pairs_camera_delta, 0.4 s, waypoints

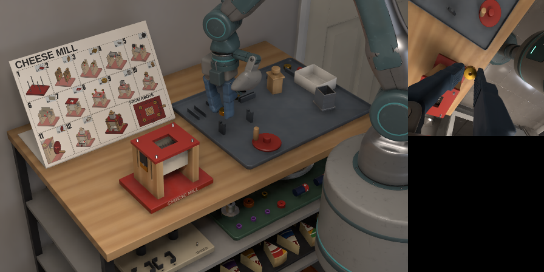R 60 -61 1730, 6 84 55, 78 30 -54, 25. Base. Camera 1165, 1 -81 -59

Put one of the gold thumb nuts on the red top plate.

position x=-58 y=+27 z=-35 rotation rx=-0.1 ry=-20.2 rz=-14.3 grip=-25 | base forward=+0 left=+0 turn_left=+0.0
